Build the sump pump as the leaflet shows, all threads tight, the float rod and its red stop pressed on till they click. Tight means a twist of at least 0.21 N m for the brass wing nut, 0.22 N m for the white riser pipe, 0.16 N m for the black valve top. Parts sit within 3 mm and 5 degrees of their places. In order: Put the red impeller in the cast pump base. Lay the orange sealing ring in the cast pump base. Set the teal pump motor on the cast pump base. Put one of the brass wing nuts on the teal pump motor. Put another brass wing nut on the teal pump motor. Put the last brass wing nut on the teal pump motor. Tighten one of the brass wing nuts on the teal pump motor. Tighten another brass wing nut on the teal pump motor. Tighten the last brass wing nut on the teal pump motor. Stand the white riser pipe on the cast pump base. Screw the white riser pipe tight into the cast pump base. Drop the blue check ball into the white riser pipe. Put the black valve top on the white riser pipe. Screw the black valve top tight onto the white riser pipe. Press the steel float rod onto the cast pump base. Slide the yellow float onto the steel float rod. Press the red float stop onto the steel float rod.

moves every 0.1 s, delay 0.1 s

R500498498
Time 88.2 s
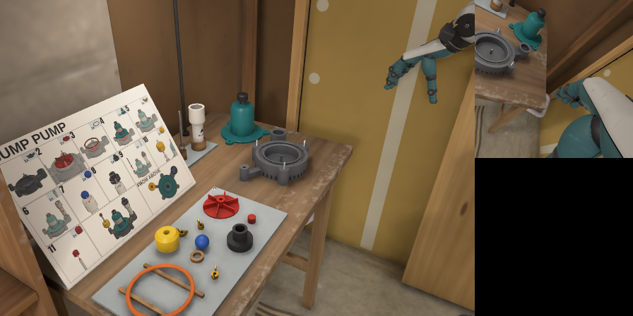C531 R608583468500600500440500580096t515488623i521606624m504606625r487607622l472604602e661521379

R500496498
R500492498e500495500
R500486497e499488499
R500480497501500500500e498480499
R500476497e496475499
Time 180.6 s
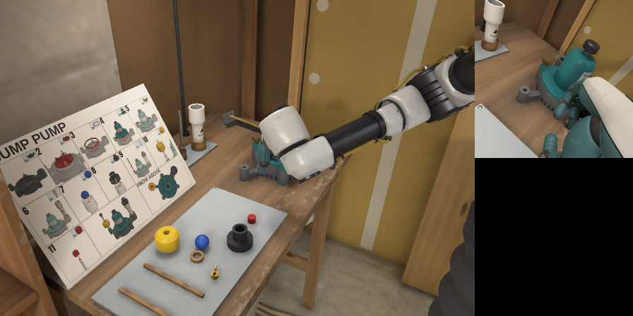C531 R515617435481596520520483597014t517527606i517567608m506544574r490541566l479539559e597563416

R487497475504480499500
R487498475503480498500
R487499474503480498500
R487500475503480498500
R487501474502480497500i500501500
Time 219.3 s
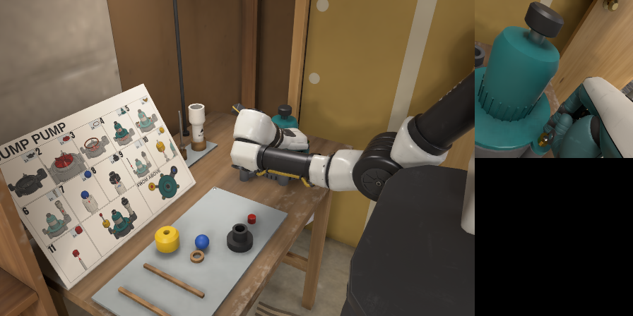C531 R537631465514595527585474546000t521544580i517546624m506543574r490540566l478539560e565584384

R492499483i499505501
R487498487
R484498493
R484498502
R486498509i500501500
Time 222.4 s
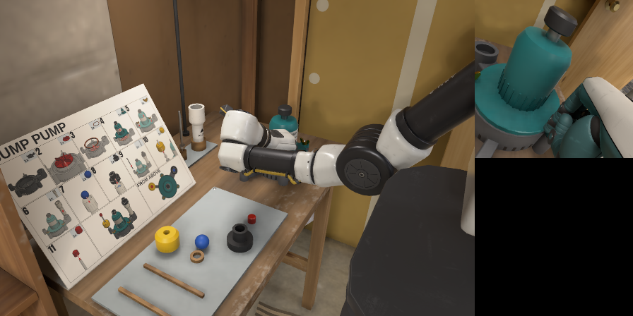C531 R530632466514595527585474546000t521544580i517547624m506543574r490540566l478539560e558581385

R515498507i498508502
R516498500i498509502
R514498492i499507502
R510498485
R504498481i500502500
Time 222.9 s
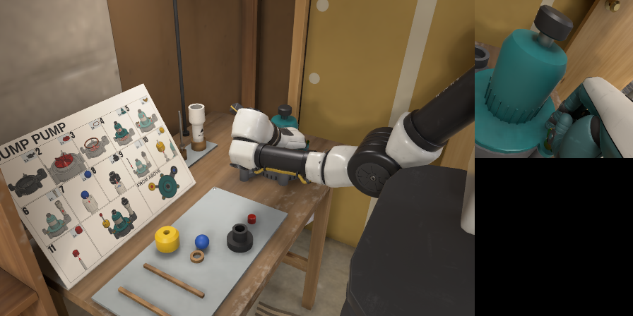C531 R537632467514595527585474546000t521544580i516553626m506543574r490540566l478539560e564583385

R499498482i501496499
R496498486i501495499
R494499489
R492499492
R489498495
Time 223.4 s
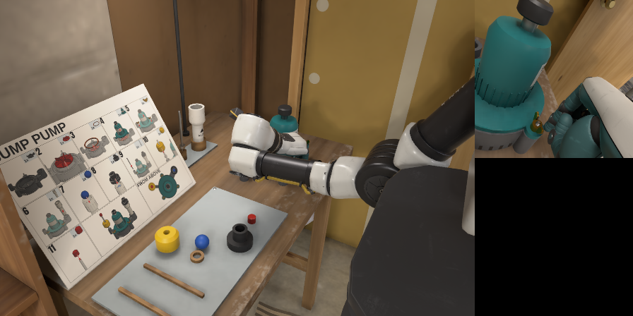C531 R536632460514595527585474546000t521544580i517548625m506543574r490540566l478539560e566586380

R488498499
R494498499
R504498498
R505498498
R496498500i500498499
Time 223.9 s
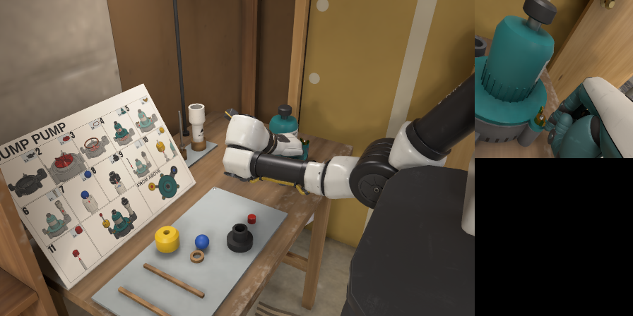C531 R534632459514595527585474546000t521544580i517549625m506543574r490540566l478539560e563585380

R489499503i500499500
R491499506i500498499
R498498504i500498500
R505498496
R504498495i500499500
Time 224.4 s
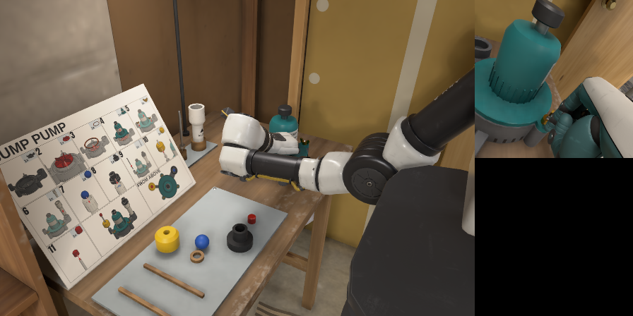C531 R531632461514595527585474546000t521544580i517548625m506543574r490540566l478539560e560583381

R498499502
R495498510
R498498512
R501498510
R501498507
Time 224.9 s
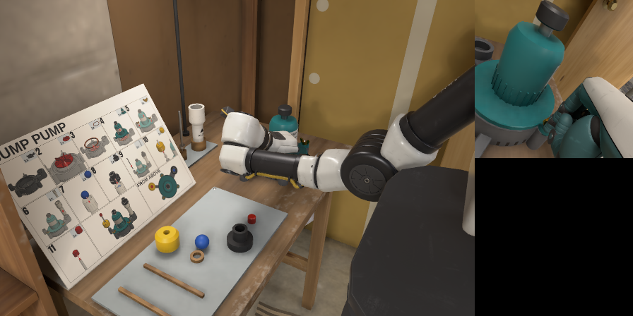C531 R531632463514595527585474546000t521544580i518546624m506543574r490540566l478539560e560582383

Ri499503501
Ri499504501
Ri499505502
Ri499504501
hold
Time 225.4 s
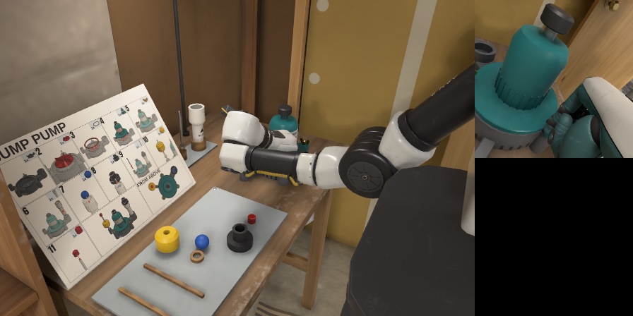C531 R531632464514595527585474546000t521544580i518546624m506543574r490540566l478539560e559582384

R499497500
R498497502i499505502
R500498505
R506499508i499506502
R510499508
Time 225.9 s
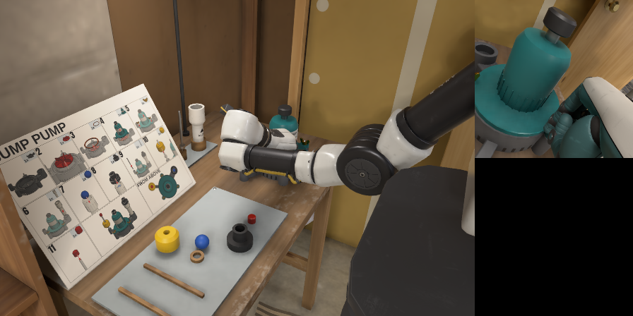C531 R530632466514595527585474546000t521544580i517547624m506543574r490540566l478539560e558581385

R512498506
R513498501
R512498497
R503499498
R493498500i500499500
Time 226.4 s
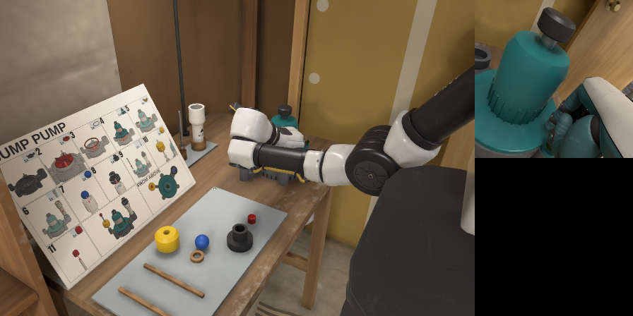C531 R536632468514595527585474546000t521544580i517552626m506543574r490540566l478539560e563582386

R497498499i500497499
R508498496
R512499492
R507498491i500498499
R498498498i500498499
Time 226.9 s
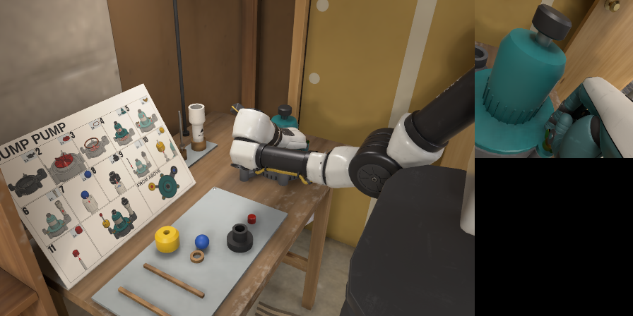C531 R537632467514595527585474546000t521544580i517549625m506543574r490540566l478539560e564583385

R494498505i500499500
R497498501i499503501
R504498492
R505499485i501496499
R501498485
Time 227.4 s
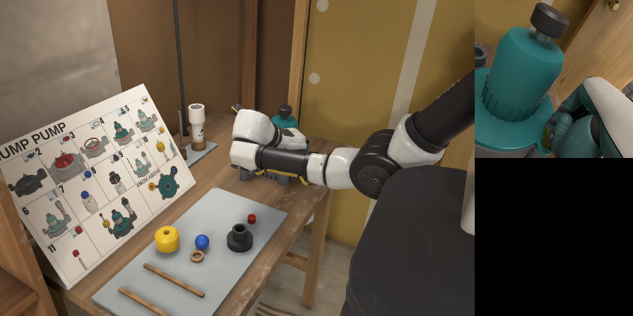C531 R537632466514595527585474546000t521544580i517549625m506543574r490540566l478539560e564584385

Ri500499500
hold
hold
R500499499i500501500
hold
hold
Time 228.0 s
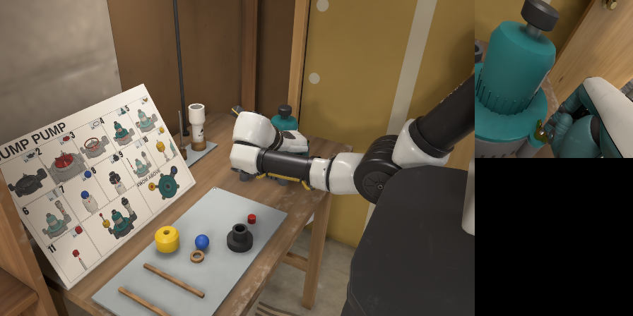C531 R537632463514595527585474546000t521544580i517547624m506543574r490540566l478539560e566585382

R500498498i499502501
R502497498
R504495498
R504489498i500501500
R502480498
R499473496
